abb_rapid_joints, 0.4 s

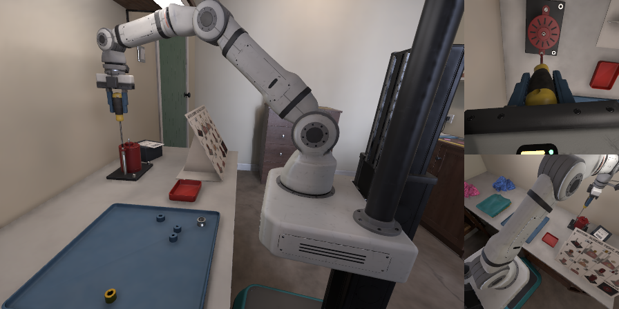R joints 6 44 59 0 77 63, 731 -76 1050, 1 0 -100, -93 -36 0, 33. Torso joints 484. Base. Camera 156 613 1164, 19 -93 -31, -97 -22 6
MoveAbsJ [6.4,43.9,58.6,-0.1,77.2,62.6], vmax, fine, tool0;
g_MoveTo 33.3;
Set_torso [484.3];
Set_base [0.0,0.0,0.0];

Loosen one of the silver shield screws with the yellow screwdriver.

MoveAbsJ [6.5,44.0,59.3,-0.1,76.4,62.6], vmax, fine, tool0;
g_MoveTo 24.1;
